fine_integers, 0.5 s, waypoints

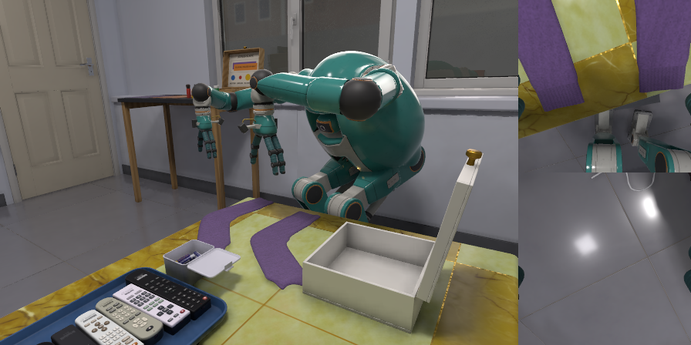R 520 -309 132, 0 0 -100, 2 100 0, 126, tips 0 -74 146, 12 73 147, -12 73 147. L 492 132 165, 0 0 -100, 3 -100 0, 126, tips 0 74 146, 12 -73 147, -12 -73 147. Base. Camera 965 977 413, -45 -85 -27, -88 48 -3
52032,-30884,13154,-287,-31411,11,12610,0,-7397,14569,1151,7258,14689,-1152,7259,14689,49206,13204,16513,-31410,-470,2,12610,0,7414,14560,1151,-7291,14674,-1152,-7292,14674,0,0,0

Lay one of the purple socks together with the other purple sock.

49890,-19359,13069,-7028,-30596,36,9034,0,-5626,14587,1152,4941,14704,-1151,4941,14704,55204,16412,15536,-29083,-11905,44,9084,0,5648,14587,1151,-4982,14696,-1151,-4983,14695,6,-11,0
